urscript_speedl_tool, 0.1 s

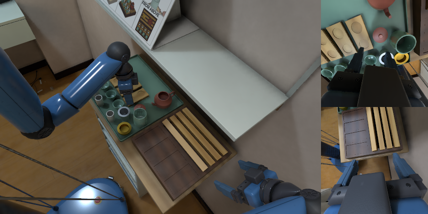R 242 614 181, -38 76 52, 80 0 59, 94. L -93 689 522, 9 100 -1, 11 -2 -99, 56. Base. Camera 778, 4 83 56, 100 -5 0

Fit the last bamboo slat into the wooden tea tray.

speedl(in_tool([0.000, 0.000, 0.000, 0.00, 0.00, 0.00]), a=5) # right
rq_move(0) # right
speedl(in_tool([-0.077, -0.172, 0.008, 0.05, -0.04, -0.53]), a=5) # left
rq_move(100) # left
set_base([0.000, 0.000, 0.00])
